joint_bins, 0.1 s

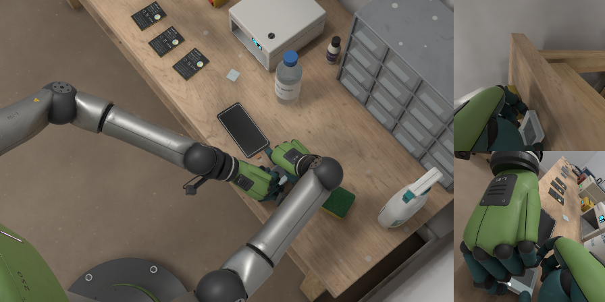R joints 56 3 -29 33 62 -79 -84, 652 -62 817, 1 0 -100, -3 100 0, 25, tips 17 19 107, 16 74 108, 6 44 63, -10 42 56, -22 42 51. L joints 52 18 -82 78 29 -25 -28, 620 -63 812, 72 -2 -70, 1 100 -1, 24, tips 14 -20 124, 15 -74 125, 6 -45 63, -10 -42 56, -22 -42 51. Camera 342 -357 2104, 17 31 -94, 79 -61 -6

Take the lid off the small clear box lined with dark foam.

128 128 128 129 128 128 129 25 128 128 128 128 128 128 128 129 128 128 129 127 128 128 128 128 128 128 128 128 128 128 24 128 128 128 128 128 128 128 128 128 128 128 128 128 128 128
